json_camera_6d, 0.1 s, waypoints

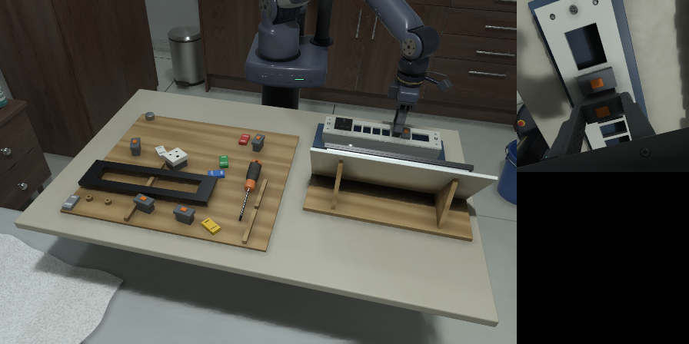R 382 -134 1136, -1 77 64, -24 62 -75, 43. Base. Camera 715, 0 -76 -64
{"arm": {"position": [0.382, -0.134, 1.136], "rotation": [0.970, 0.161, -0.185, -0.245, 0.617, -0.748], "gripper": 0.043}, "base": [0.000, 0.000, 0.000]}

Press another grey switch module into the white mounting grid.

{"arm": {"position": [0.381, -0.129, 1.139], "rotation": [0.969, 0.163, -0.183, -0.245, 0.621, -0.744], "gripper": 0.033}, "base": [0.000, 0.000, 0.000]}
